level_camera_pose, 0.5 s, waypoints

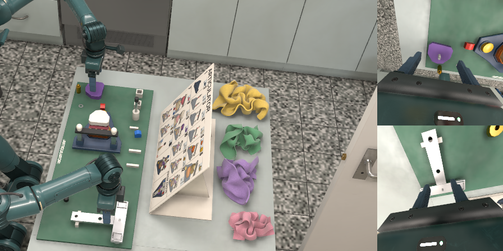R -85 1467 947, 0 100 0, 5 0 100, 50. L -176 1466 1486, 0 100 0, -9 0 -100, 89. Base. Camera 1543, 8 75 66, 99 -10 0
R479867487500600500505500600050 L456867622500600500491500400089 B500500500

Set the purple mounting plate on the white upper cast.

R479867487500600500506500600050 L456870622500600500491500400091
